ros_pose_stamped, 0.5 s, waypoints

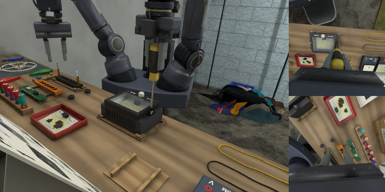R 425 -228 971, 0 0 -100, 72 -69 0, 39. L 482 153 1016, 1 0 -100, 34 94 0, 29. Base. Camera 978 285 1163, -86 -27 -43, -32 94 5
right_pose: {position: {x: 0.4249, y: -0.2277, z: 0.9713}, orientation: {x: -0.919, y: -0.393, z: 0.002, w: 0.000}}
right_gripper: {position: 0.0392}
left_pose: {position: {x: 0.4822, y: 0.1527, z: 1.0163}, orientation: {x: 0.172, y: 0.985, z: 0.001, w: 0.003}}
left_gripper: {position: 0.0293}
base: {forward: 0.0000, left: 0.0000, turn_left: 0.000}

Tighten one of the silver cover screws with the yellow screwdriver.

right_pose: {position: {x: 0.4250, y: -0.2272, z: 0.9710}, orientation: {x: -0.919, y: -0.393, z: 0.002, w: 0.000}}
right_gripper: {position: 0.0397}
left_pose: {position: {x: 0.4835, y: 0.1521, z: 1.0098}, orientation: {x: 0.643, y: 0.766, z: 0.001, w: 0.000}}
left_gripper: {position: 0.0001}
base: {forward: -0.0001, left: -0.0004, turn_left: 0.000}
